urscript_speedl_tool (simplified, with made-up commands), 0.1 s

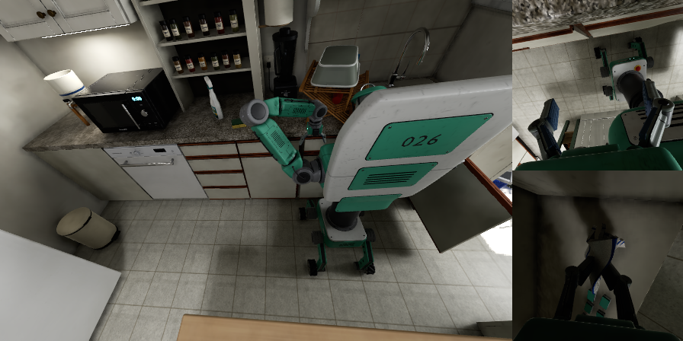R 1057 1363 984, 17 81 56, -4 57 -82, 10. L 238 721 814, 0 100 0, 100 0 0, 116. Base. Camera 1581, -9 75 66, 99 12 0

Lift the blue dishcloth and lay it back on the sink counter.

right: speedl(in_tool([0.000, 0.001, -0.005, -0.28, -0.13, -0.66]), a=5)
right: rq_move(244)
left: speedl(in_tool([0.000, 0.000, 0.000, 0.00, 0.00, 0.00]), a=5)
left: rq_move(0)
set_base([0.000, 0.000, 0.00])
